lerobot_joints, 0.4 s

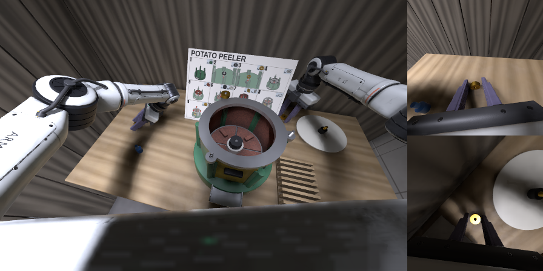R joints 74 43 -83 49 -97 80 -104, 577 -429 12, 0 0 -100, -94 -34 0, 39. L joints 82 5 -126 47 75 -95 139, 563 301 18, -2 77 -64, 100 3 0, 39. Torso joints 326. Base. Head -3 56. Camera 141 -4 522, 56 -3 -83, -5 -100 0
{"right_j1.pos": 74.1, "right_j2.pos": 43.1, "right_j3.pos": -82.7, "right_j4.pos": 49.0, "right_j5.pos": -96.5, "right_j6.pos": 79.6, "right_j7.pos": -104.2, "right_grip.pos": 30, "left_j1.pos": 82.1, "left_j2.pos": 4.8, "left_j3.pos": -126.0, "left_j4.pos": 47.1, "left_j5.pos": 75.0, "left_j6.pos": -95.0, "left_j7.pos": 139.3, "left_grip.pos": 31, "t1.pos": 325.5, "forward.pos": 0.0, "left.pos": 0.0, "turn_left.pos": 0.0, "pan.pos": -3.0, "tilt.pos": 56.0}

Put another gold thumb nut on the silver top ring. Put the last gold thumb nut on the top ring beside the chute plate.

{"right_j1.pos": 74.0, "right_j2.pos": 43.1, "right_j3.pos": -82.7, "right_j4.pos": 49.0, "right_j5.pos": -96.5, "right_j6.pos": 79.5, "right_j7.pos": -104.2, "right_grip.pos": 26, "left_j1.pos": 82.1, "left_j2.pos": 4.8, "left_j3.pos": -126.0, "left_j4.pos": 47.1, "left_j5.pos": 75.0, "left_j6.pos": -95.0, "left_j7.pos": 139.3, "left_grip.pos": 27, "t1.pos": 325.5, "forward.pos": 0.0, "left.pos": 0.0, "turn_left.pos": 0.0, "pan.pos": -2.9, "tilt.pos": 55.9}
